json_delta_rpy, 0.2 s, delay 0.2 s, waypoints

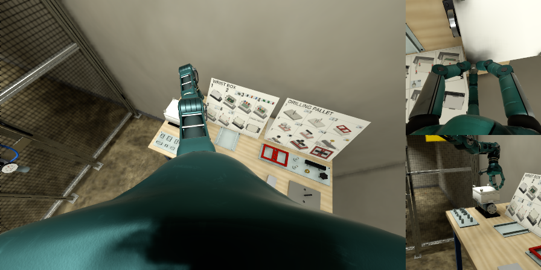R 639 53 178, 24 2 -97, 84 50 22, 14, tips 0 -15 151, 13 7 151, -14 8 152. Base. Camera 94 1 853, 45 1 -89, 1 -100 0

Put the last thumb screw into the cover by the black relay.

{"arm": {"position": {"x": 0.3, "y": 0.0, "z": 0.0}, "rotation": {"roll": 7.3, "pitch": 1.5, "yaw": -28.9}, "grip": 0.00, "thumb": {"thumb_x": 0.0, "thumb_y": 11.9, "thumb_z": -5.5}, "index": {"index_x": -16.1, "index_y": -7.1, "index_z": -9.1}, "middle": {"middle_x": 20.0, "middle_y": -7.0, "middle_z": -12.0}}, "base": {"forward": -0.2, "left": 0.0, "turn_left": 0.0}}
